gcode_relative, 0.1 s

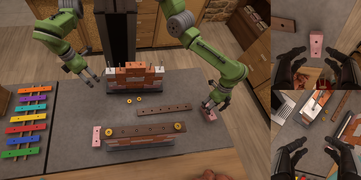R 429 -110 214, 12 33 -93, 76 57 30, 48, tips 19 -32 147, 18 32 147, -18 33 146, -18 -32 147. L 550 505 76, 27 6 -96, -22 98 0, 51, tips 18 33 146, 18 -34 146, -18 -34 146, -18 34 146. Base. Camera 800 61 782, -47 5 -88, 6 100 2

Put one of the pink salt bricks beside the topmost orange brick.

T1 G91 G1 X-8.3 Y-7.6 Z-19.6 A-0.8 B-0.7 C1.4 S48.8
T2 G91 G1 X0.0 Y0.0 Z0.0 A0.0 B0.0 C0.0 S51.6
